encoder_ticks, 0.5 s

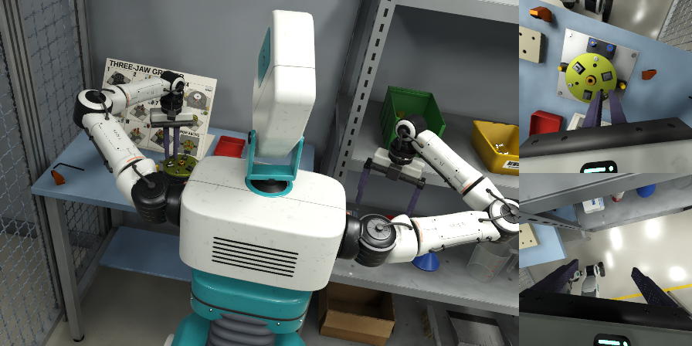R joints 107 72 -83 121 -73 107 -109, 349 -320 182, 0 0 -100, -34 -94 0, 128. L joints 112 51 -116 81 -75 84 52, 525 352 100, 0 0 -100, -44 90 0, 16. Torso joints 347. Base. Camera -704 -26 969, 81 5 -58, 15 -98 12
3267,2871,1104,3423,1219,3269,809,128,3325,2623,732,2969,1197,3007,2645,16,347,0,0,2048

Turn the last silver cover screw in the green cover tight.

3269,2870,1106,3421,1221,3271,809,128,3353,2618,692,2973,1217,2990,2981,0,345,0,0,2048
